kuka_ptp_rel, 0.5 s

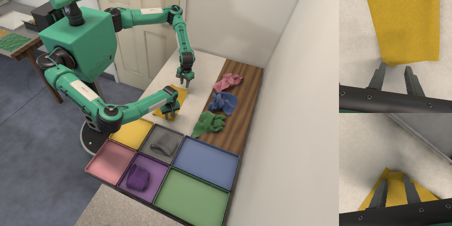R joints 82 17 -104 88 -98 73 -62, 582 -17 16, 0 1 -100, -71 -71 0, 32. L joints 85 47 -101 102 84 -77 -52, 574 238 68, -1 0 -100, -94 33 1, 37. Torso joints 616. Base. Camera 894 -695 1013, -26 56 -79, 91 42 0

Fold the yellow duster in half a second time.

R: PTP_REL {A1 3.57, A2 0.45, A3 0.66, A4 4.08, A5 2.50, A6 2.16, A7 -4.95}
R: GRIP(38.0)
L: PTP_REL {A1 -1.07, A2 -1.96, A3 -2.28, A4 -2.89, A5 -0.91, A6 2.91, A7 -16.90}
L: GRIP(35.3)
SET_torso({t1 1.4})
